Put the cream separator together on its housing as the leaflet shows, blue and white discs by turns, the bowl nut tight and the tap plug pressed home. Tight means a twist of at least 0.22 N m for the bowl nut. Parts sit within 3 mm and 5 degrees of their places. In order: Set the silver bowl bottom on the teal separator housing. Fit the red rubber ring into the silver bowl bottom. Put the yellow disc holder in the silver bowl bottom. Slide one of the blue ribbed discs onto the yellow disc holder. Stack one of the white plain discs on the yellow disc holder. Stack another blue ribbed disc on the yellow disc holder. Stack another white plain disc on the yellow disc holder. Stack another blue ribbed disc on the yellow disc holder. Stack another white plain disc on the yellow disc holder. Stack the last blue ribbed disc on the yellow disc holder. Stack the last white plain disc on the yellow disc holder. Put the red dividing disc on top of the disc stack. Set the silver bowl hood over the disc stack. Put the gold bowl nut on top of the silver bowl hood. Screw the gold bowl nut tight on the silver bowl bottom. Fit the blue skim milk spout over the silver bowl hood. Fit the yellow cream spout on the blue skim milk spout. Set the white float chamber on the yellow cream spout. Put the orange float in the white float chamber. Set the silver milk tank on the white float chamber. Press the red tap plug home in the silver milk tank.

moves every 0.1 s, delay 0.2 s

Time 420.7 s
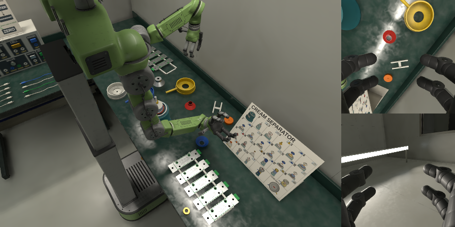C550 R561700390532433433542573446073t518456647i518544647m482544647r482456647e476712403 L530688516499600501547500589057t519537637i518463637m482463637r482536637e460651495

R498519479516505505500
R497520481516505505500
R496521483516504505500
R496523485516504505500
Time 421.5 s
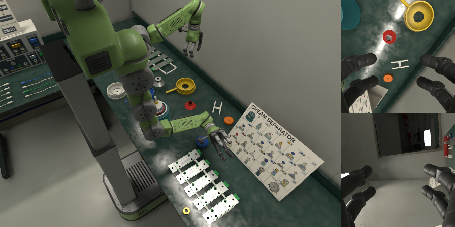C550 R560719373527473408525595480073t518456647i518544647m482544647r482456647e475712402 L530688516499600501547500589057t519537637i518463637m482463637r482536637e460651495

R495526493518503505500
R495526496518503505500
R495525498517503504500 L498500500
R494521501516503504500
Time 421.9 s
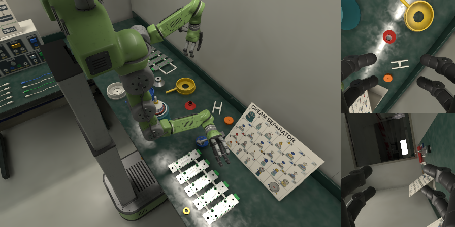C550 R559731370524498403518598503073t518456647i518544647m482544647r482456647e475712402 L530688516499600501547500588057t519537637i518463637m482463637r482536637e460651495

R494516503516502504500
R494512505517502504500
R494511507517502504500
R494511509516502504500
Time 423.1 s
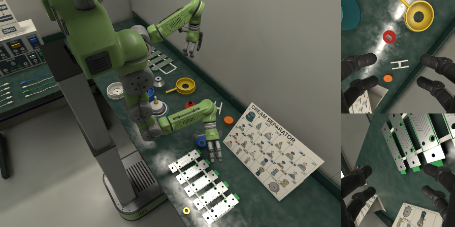C550 R552751382512565425504576565073t518456647i518544647m482544647r482456647e473712401 L530688516499600501547500589057t519537637i518463637m482463637r482536637e460651495

R494514523517500504500
R494513524517500503500
R494513526517500503500
R494513527516499503500
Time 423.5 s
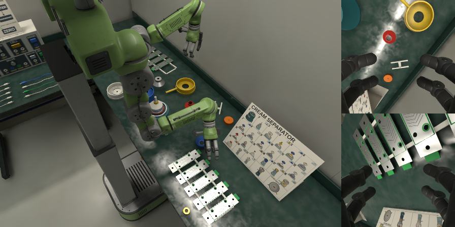C550 R550757392509581442500558581073t518456647i518544647m482544647r482456647e473712401 L530688516499600501547500589057t519537637i518463637m482463637r482536637e460651495

R494513528517499503500
R493512530517499503500
R493512531517499502500
R493511531517499502500
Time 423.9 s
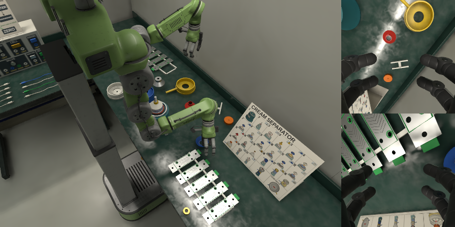C550 R548763404505593463497538593073t518456647i518544647m482544647r482456647e472712401 L530688516499600501547500588057t519537637i518463637m482463637r482536637e460651495

R493510531517499503500
R494508531517498503500
R495508531517498502500
R496505524514499501500
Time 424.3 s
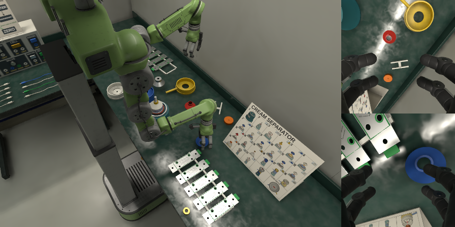C550 R545768418502599485495515599073t518456647i518544647m482544647r482456647e472712400 L530688516499600501547500589057t519537637i518463637m482463637r482536637e460651495

hold
R498500502
hold
hold
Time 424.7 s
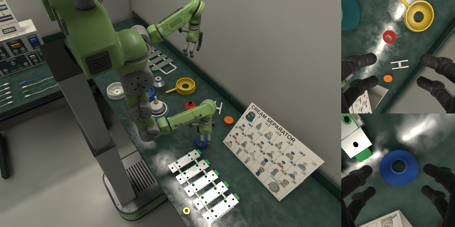C550 R544770426500600500493500600073t518456647i518544647m482544647r482456647e471712400 L530688516499600501547500588057t519537637i518463637m482463637r482536637e460651495

R500503500
R500508500
R499511500
R499512500
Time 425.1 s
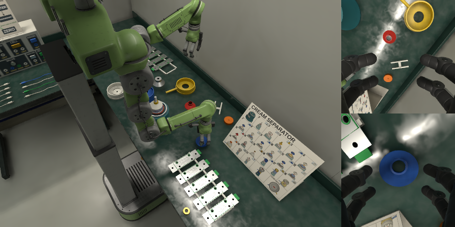C550 R544771426500600500493500600073t518456647i518544647m482544647r482456647e471712400 L530688516499600501547500589057t519537637i518463637m482463637r482536637e460651495

R499512500501499500500
R499512501
R499509500
R499506500
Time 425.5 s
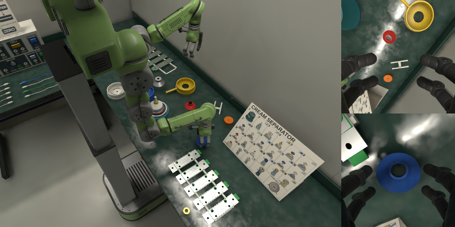C550 R544776427500600501492499600073t518456647i518544647m482544647r482456647e471712400 L530688516499600501547500589057t519537637i518463637m482463637r482536637e460651495

R499504500
R499505500
R499505500
R500504500
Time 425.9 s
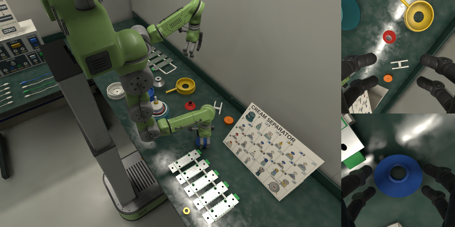C550 R544779427500600501492499600073t518456647i518544647m482544647r482456647e471712400 L530688516499600501547500589057t519537637i518463637m482463637r482536637e460651495

R500502500
R499501500
hold
hold
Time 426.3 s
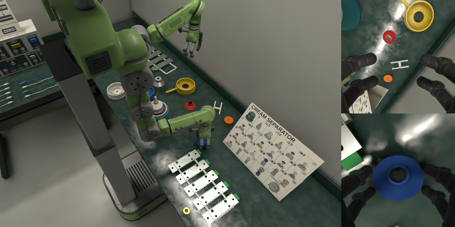C550 R544781427500600501492499600073t518456647i518544647m482544647r482456647e472712400 L530688516499600501547500589057t519537637i518463637m482463637r482536637e460651495

Rm500499500
Rt500506500i500494500m500494500r500506500
Rt500511500i500489500m500489500r500511500
Rt500503500i500495500m500495500r500505500
Rt500507498i500488498m500488498r500512498
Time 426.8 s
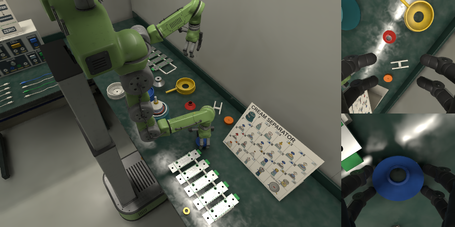C550 R544781427500600501492499600067t518459647i518541647m482541647r482459647e472712400 L530688516499600501547500589057t519537637i518463637m482463637r482536637e460651495

Rt500513497i500480496m500481496r500519496
Rt500514497i500479496m500479496r500521496
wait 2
R499497499
R499495499
R499494500
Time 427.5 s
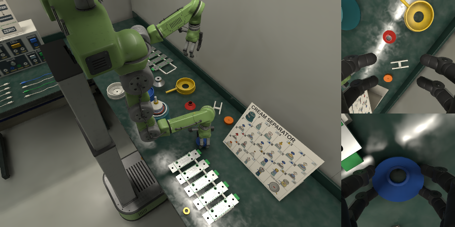C550 R544781427500600501492499600060t519462646i518538646m482538646r482462646e472712400 L530688516499600501547500588057t519537637i518463637m482463637r482536637e460651495

R499495500
R499495500
R498495500
hold
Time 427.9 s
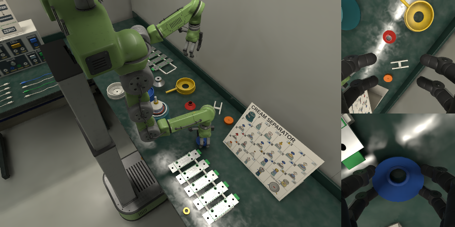C550 R544779427500600501492499600060t519462646i518538646m482538646r482462646e471712400 L530688516499600501547500588057t519537637i518463637m482463637r482536637e460651495

R499498500
hold
hold
R499490499499500500500
R499482496497500500500
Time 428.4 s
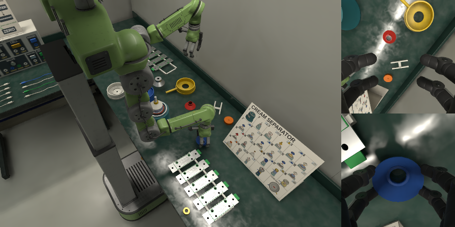C550 R544778427500600501492499600060t519462646i518538646m482538646r482462646e471712400 L530688516499600501547500589057t519537637i518463637m482463637r482536637e460651495

R500482490494501499500
R501488483491501499500
R502490479489501499500
R503489477488501499500
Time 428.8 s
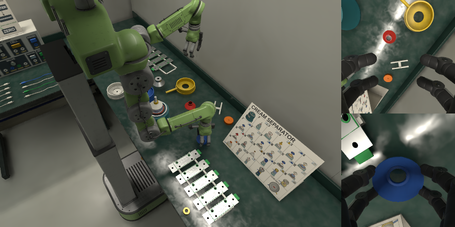C550 R544773425501600497493503600060t519462646i518538646m482538646r482462646e471712400 L530688516499600501547500589057t519537637i518463637m482463637r482536637e460651495

R503488476487501499500
R503487477486500499500
R502487478487500499500
R501488479488500499500
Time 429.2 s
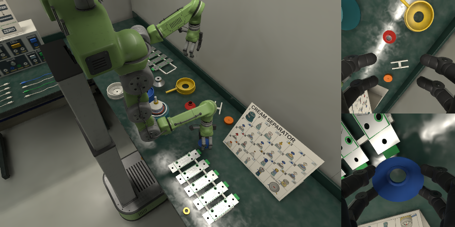C550 R546769415502598481494519598060t519462646i518538646m482538646r482462646e472712400 L530688516499600501547500589057t519537637i518463637m482463637r482536637e460651495

R501488478488501499500
R501487478487501499500
R501488479488500498500
R502488480488500498500
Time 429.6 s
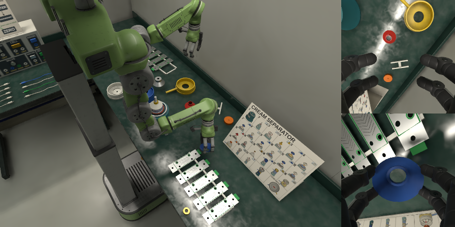C550 R547764405504593464495536593060t519462646i518538646m482538646r482462646e473711401 L530688516499600501547500589057t519537637i518463637m482463637r482536637e460651495

R503487480488500498500
R503486480487500499500
R502487481488500499500
R502487482488500498500
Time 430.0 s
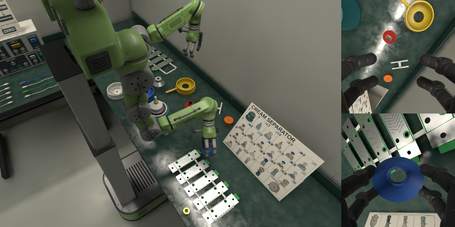C550 R548758396506586449496551586060t519462646i518538646m482538646r482462646e473711401 L530688516499600501547500589057t519537637i518463637m482463637r482536637e460651495

R502487482488500498500
R502487483488500498500
R502488484488500498500
R502489485488500498500
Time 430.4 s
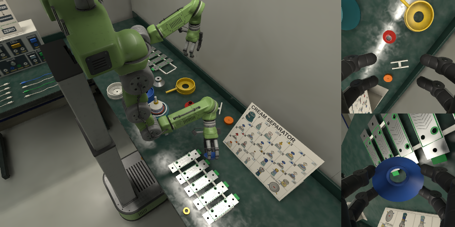C550 R550753388508576435497565576060t519462646i518538646m482538646r482462646e473711401 L530688516499600501547500589057t519537637i518463637m482463637r482536637e460651495

R502489486488499498500
R503488487488499498500
R502489487488499498500
R502489488488500497500
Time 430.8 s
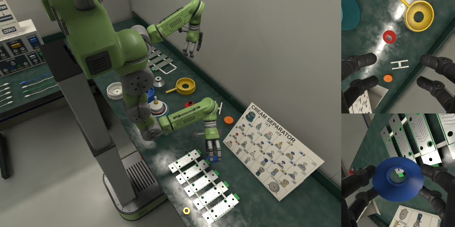C550 R551748381510564424499577564060t519462646i518538646m482538646r482462646e473711401 L530688516499600501547500589057t519537637i518463637m482463637r482536637e460651495

R502489489488500497500
R503489490488499498500
R502491491489499498500
R502492492489499498500
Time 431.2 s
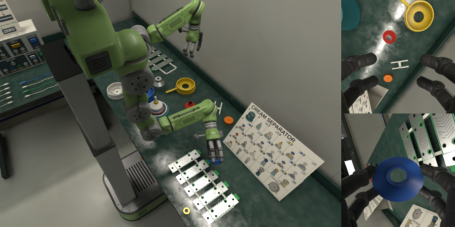C550 R553743376512550414502586550060t519462646i518538646m482538646r482462646e473711401 L530688516499600501547500589057t519537637i518463637m482463637r482536637e460651495

R502491492488498497500
R502491493488498497500
R502492494488499497500
R503492496488499497500
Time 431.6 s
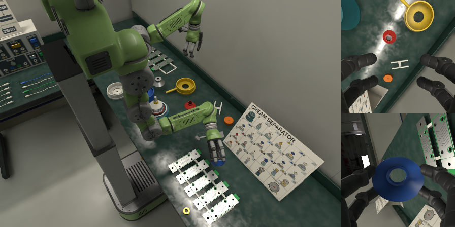C550 R554739372515535407504593536060t519462646i518538646m482538646r482462646e473711401 L530688516499600501547500589057t519537637i518463637m482463637r482536637e460651495

R503493497488498498500
R502494498489498498500
R501494499489498497500
R502493499488498497500
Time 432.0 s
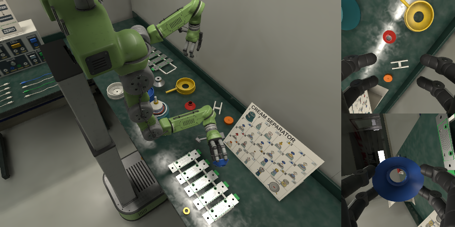C550 R556735370518518403507598519060t519462646i518538646m482538646r482462646e474712402 L530688516499600501547500589057t519537637i518463637m482463637r482536637e460651495

R502494500488498497500
R502495501489498497500
R502491503489498497500
R502486504489498497500
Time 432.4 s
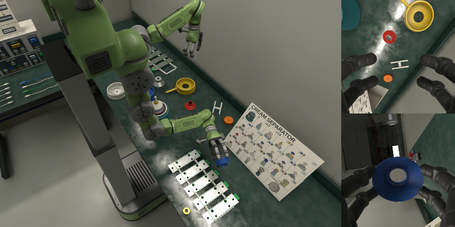C550 R558733370521501402510599503060t519462646i518538646m482538646r482462646e476712402 L530688516499600501547500589057t519537637i518463637m482463637r482536637e460651495

R501484505489497497500
R500485505490497498500
R500490503494499499500
hold
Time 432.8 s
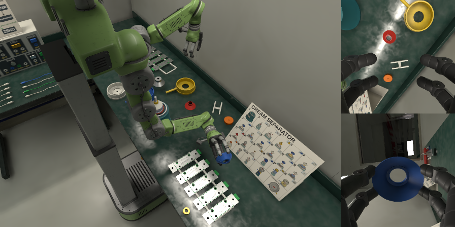C550 R559728371524485404515598488060t519462646i518538646m482538646r482462646e477712403 L530688516499600501547500589057t519537637i518463637m482463637r482536637e460651495

hold
Ri501480496m501481496r501520496
R499498501499500499500i501480496m501481496r501520496
R499491503495499498500i501480496m501481496r501520496
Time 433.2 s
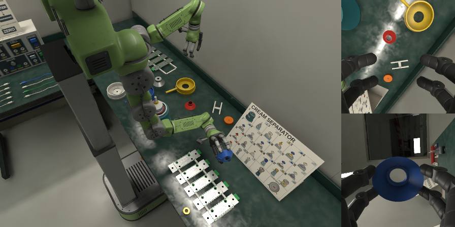C550 R559725372525480405516597483060t519462646i518538646m482538646r482462646e477712403 L530688516499600501547500588057t519537637i518463637m482463637r482536637e460651495

R500484506491497497500i501480496m501481496r501520496
R501480508488497497500i501480496m501481496r501520496
R502479510488497497500i501480496m501481496r501520496
R501481510489497497500i501480496m501481496r501520496
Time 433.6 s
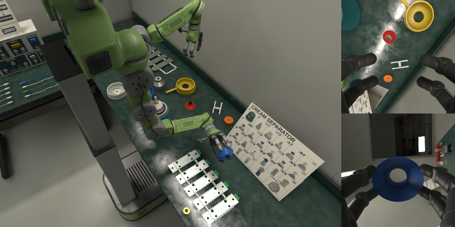C550 R560722373526473407518596477060t519462646i518538646m482538646r482462646e477712403 L530688516499600501547500588057t519537637i518463637m482463637r482536637e460651495

R501484511489497497500i501480496m501481496r501520496
R500484512489497497500i501480496m501481496r501520496
R501483514489496496500i502480496m502481496r502520496
R500484514489496497500i502480496m502481496r502520496
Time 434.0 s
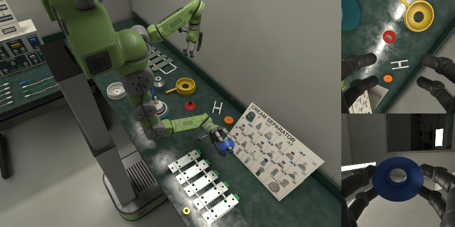C550 R561714378528458414523590463060t519462646i518538646m482537646r482462646e477712403 L530688516499600501547500589057t519537637i518463637m482463637r482536637e460651495

R500486514489497497500i502480496m502481496r502520496
R499486515489497497500i502480496m502481496r502520496
R500485517489496496500i502480496m502481496r502520496
R500486518488495496500i502480496m502481496r502520496
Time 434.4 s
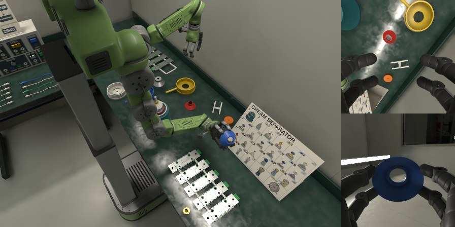C550 R561707384530444423529582451060t519462646i518538646m482537646r482462646e478712403 L530688516499600501547500588057t519537637i518463637m482463637r482536637e460651495

R499487519488495496500i502480496m502481496r502520496
R498488518489496497500i502480496m502481496r502520496
R498488518490496497500i502480496m502481496r502520496
R497489519490496497500i502480496m502481496r502520496
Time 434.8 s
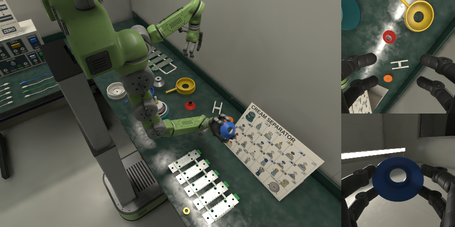C550 R562701392531431435537572441060t519462646i518538646m482537646r482462646e478712404 L530688516499600501547500589057t519537637i518463637m482463637r482536637e460651495

R496489520489495497500t499512498i502480496m502481496r502520496
R496490520489495497500i502480496m502481496r502520496
R496492519490495496500i502480496m502481496r502520496
R496492520490495496500i502480496m502481496r502520496
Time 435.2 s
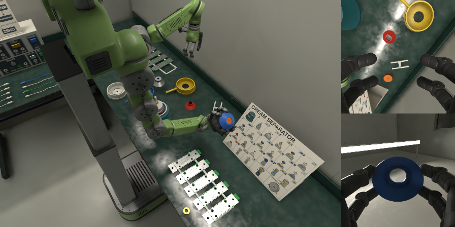C550 R561697400532421448543561434060t519462646i518538646m482537646r482462646e478712404 L530688516499600501547500589057t519537637i518463637m482463637r482536637e460651495

R496493521489495497500i502480496m502481496r502520496
R496494523489495497500i502480496m502481496r502520496
R495495523489495496500i502480496m502481496r502520496
R494496522489494496500i502480496m502481496r502520496
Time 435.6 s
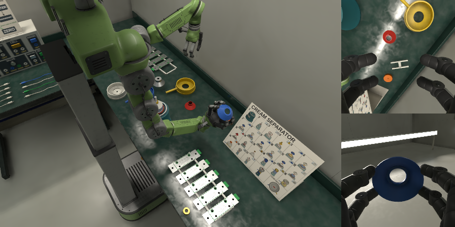C550 R560693409531413462551549429060t519462646i518538646m482537646r482462646e478712404 L530688516499600501547500589057t519537637i518463637m482463637r482536637e460651495

R494496521490495497500i502480496m502481496r502520496
R493496522490495497500i502480496m502481496r502520496
R493497523490494497500i502480496m502481496r502520496
R492498522490494497500i502480496m502481496r502520496
